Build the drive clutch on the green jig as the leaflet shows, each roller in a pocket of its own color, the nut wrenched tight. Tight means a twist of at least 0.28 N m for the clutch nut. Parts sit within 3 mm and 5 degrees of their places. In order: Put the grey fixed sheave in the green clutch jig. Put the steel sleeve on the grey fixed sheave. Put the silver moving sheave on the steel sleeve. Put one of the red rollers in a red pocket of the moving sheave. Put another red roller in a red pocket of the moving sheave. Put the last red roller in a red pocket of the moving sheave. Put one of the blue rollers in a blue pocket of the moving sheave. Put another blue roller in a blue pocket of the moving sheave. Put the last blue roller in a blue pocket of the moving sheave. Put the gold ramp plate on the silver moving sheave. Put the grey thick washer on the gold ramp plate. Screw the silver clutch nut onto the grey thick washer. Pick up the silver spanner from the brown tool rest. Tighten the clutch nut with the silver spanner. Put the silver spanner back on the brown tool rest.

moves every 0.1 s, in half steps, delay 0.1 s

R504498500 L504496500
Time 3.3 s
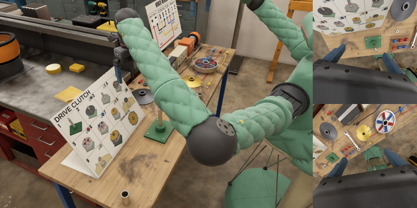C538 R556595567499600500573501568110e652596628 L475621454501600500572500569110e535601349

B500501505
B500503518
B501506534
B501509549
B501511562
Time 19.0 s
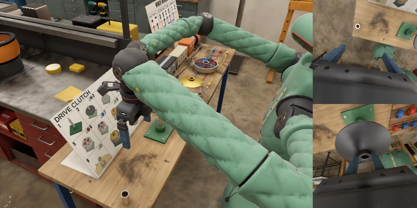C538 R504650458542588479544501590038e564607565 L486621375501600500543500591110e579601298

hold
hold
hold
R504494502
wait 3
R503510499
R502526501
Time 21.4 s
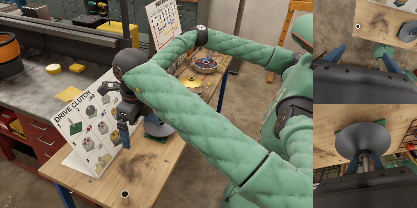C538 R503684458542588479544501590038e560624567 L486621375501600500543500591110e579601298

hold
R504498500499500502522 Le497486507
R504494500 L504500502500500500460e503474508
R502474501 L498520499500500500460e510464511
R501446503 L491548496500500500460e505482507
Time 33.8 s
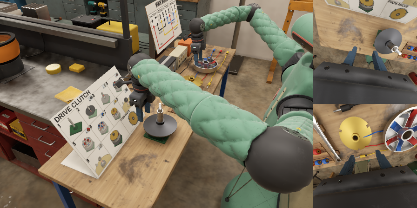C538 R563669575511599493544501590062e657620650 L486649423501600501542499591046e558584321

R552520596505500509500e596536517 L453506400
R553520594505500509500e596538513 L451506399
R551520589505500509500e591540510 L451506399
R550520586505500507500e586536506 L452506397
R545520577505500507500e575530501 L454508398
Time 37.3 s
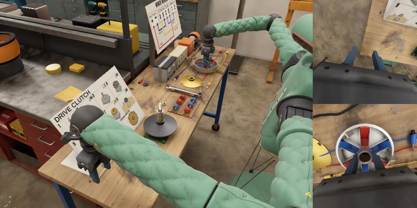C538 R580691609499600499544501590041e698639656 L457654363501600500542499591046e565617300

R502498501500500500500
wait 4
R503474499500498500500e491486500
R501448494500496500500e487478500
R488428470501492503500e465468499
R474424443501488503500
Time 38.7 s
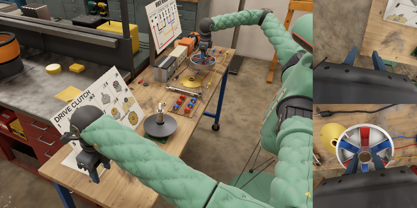C538 R570674589500600499532501595041e679628655 L457654363501600500542499591046e565617300

R455468403499488502500e393464478
R455464405500488500500e391462472
R454464407500486500500e389464467
R449462407499486502500e389462462
R451466408499488502500e394466458
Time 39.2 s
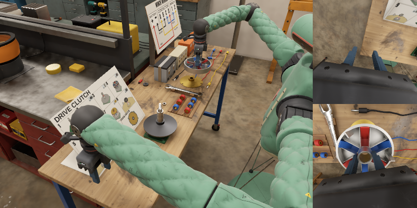C538 R558667564500600499520501598041e652618648 L457654363501600500542500591046e565617299

R452468406500488500500e391470450
R451466408500486500500e394470447
R452464406500486500500e397470442
R454464407499486502500e401472439
R455464405499488502500e403474434
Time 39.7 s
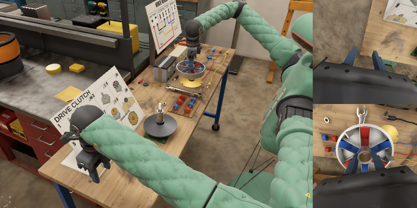C538 R545660540500600499509501600041e627609636 L457654363501600500542500591046e565617299

R455462405499488502500e407474431
R454466407500486500500e408478427
R453466409500486500500e412482424
R453466409499488502500e416482420
R455466409499488502500e422484418
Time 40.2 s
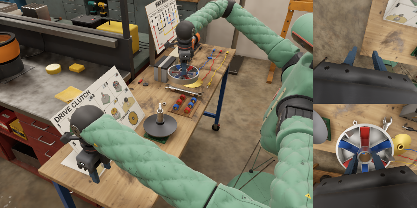C538 R532653515500600499496501600041e604602619 L457654363501600500542500591046e565617299

R454464407499486502500e422486414
R455466405500486500500e423488410
R454470407500488500500e427492407
R454474407499488502500e430496405
R454480407499488502500e433500404
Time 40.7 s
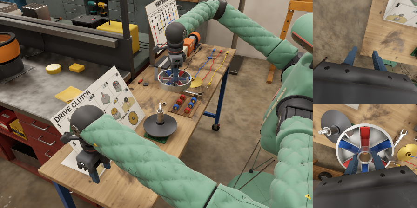C538 R519646490500600499485501599041e586597597 L457654363501600500542500591046e565617299

R455488405499486502500e435504400
R454496407502486501500e436510398
R458502417502488501500e445516407
R466502433500490500500e454516420
R475500450e468516438
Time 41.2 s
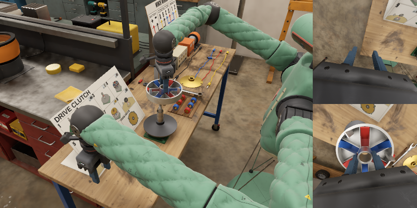C538 R506645465500600500473500596041e572597574 L457654363501600500542500591046e565616299

R488496474499496502500e479512461
Re488510479
hold
hold
hold
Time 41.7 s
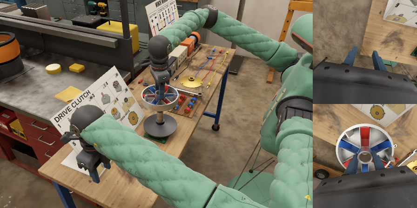C538 R503647458500600499470501595041e569598567 L457654363501600500542500591046e565616299

hold
hold
R506490501
hold
R504490502
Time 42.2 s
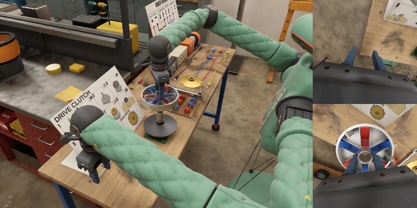C538 R503647458500600499470501595041e569598567 L457654363501600500542499591046e565616299

hold
hold
R504510500
R505528498500498500500
R504542500
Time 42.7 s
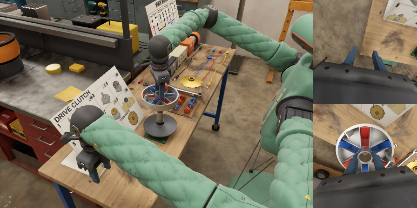C538 R503647458500600499470501595041e569598567 L457654363501600500542499591046e565616299

R504542502e484530492
R504534502e486524491
R503526499e487522489
R503526499e486524491
R504532502e486528493
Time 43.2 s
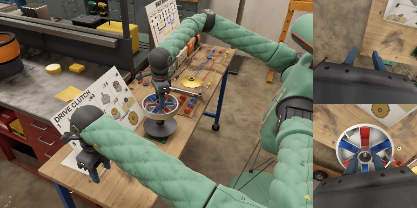C538 R503659458500600499469501595041e567604568 L457654363501600500542499591046e565617299

R503540504e486530493
R504544502e486532493
R504538500e486528491
R504524500e489522490
R504508502e492518489
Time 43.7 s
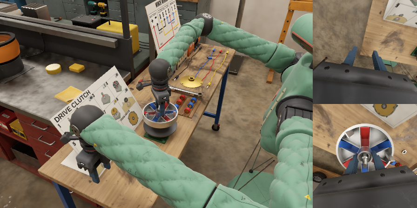C538 R503671458500600499469501595041e565609569 L457654363501600500542500591046e565616299

Re492512489
R504494502
hold
R504500502500500500517
hold
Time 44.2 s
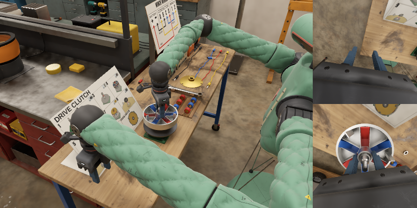C538 R503673458500600499469501595041e565610569 L457654363501600500542499591046e565616299

hold
hold
R502494501
R503472499500504500500
R507448503500512500500
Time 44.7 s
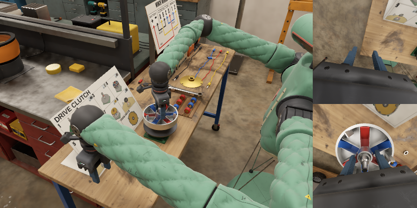C538 R503673458500600499469501595058e565611569 L457654363501600500542499591046e565616299

R523432518500522500500e517462506
R543430536500530500476
R561452554500536500500
R573486564500538500500
R580522569500538500500
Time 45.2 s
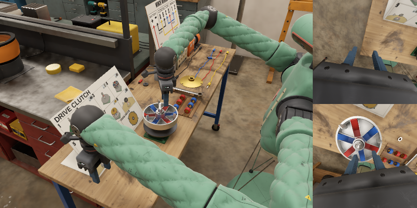C538 R510659464499600499490501599033e571601576 L457654363501600500542499591046e565616299

R579546567500538500500e538504569
R573560561498536499500e533510560
R570562558498536499500
R565560554501534498500
R563558553501532498500
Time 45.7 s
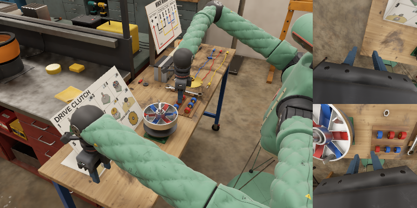C538 R529671481499600499523502597034e583600595 L457654363501600500542499591046e565616299

R554550546501528498500
R539534534500520500500e517512526
R523516518500510500500e506506510
R510504507
hold
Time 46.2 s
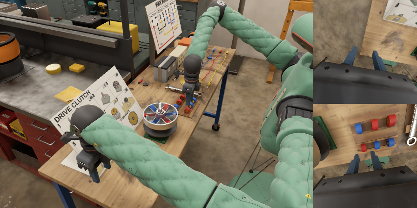C538 R540682491499600499543501590034e590603605 L457654363501600500542499591046e565617299

hold
R500512500
R496528498
R497540496
R497540496
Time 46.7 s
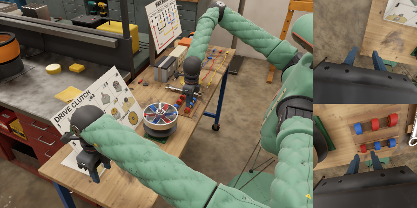C538 R540685491499600499543501590034e589604605 L457654363501600500542499591046e565616299

R498534499
R500526500e486516491
R502514501
hold
hold
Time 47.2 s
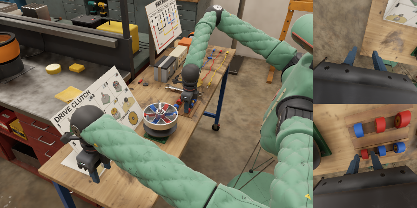C538 R539694490499600499543501590034e586608604 L457654363501600500542499591046e565617299

R504498502500500500466
hold
hold
hold
hold
